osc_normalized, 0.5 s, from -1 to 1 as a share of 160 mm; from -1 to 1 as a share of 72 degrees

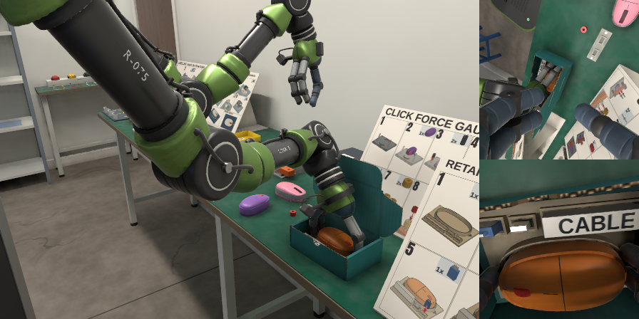R 581 9 23, 10 3 -99, -20 98 0, 104, tips 0 -60 145, 12 61 146, -12 62 147. L 615 210 309, -18 -38 -91, 84 43 -34, 28, tips 0 23 145, 12 -22 146, -12 -22 146. Base. Camera 154 -615 505, 30 89 -35, 94 -33 -5

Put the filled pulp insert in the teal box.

[-0.127, 0.270, -0.002, 0.000, 0.000, 0.000, -0.41, 0.000, 0.000, 0.000, 0.000, 0.000, 0.000, 0.000, 0.000, 0.000, 0.000, 0.000, 0.000, 0.000, 0.000, 0.000, 0.56, 0.000, 0.000, 0.000, 0.000, 0.000, 0.000, 0.000, 0.000, 0.000, 0.000, 0.000, 0.000]
